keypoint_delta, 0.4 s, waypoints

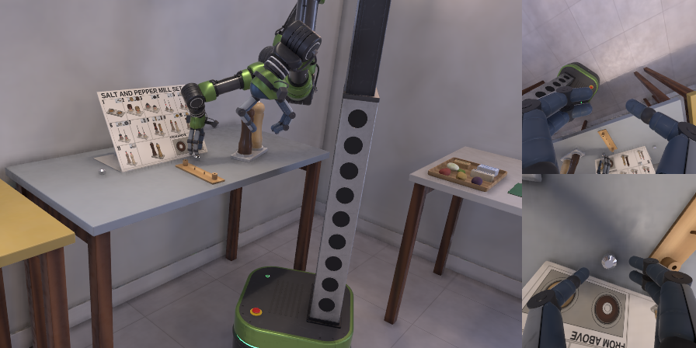R -208 557 1739, 0 100 0, -20 0 -98, 56, tips 0 -37 145, 12 36 147, -12 36 147. L 35 293 1095, 0 100 0, -95 0 -32, 42, tips 0 30 129, 12 -29 131, -12 -29 131. Base. Camera 605, 3 35 94, 100 -9 0

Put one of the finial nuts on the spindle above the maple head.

R500500500497500483505500519t500510500i500491500m500491500 L500500501496499498504499501t500500500i500500500m500500500 B500499500
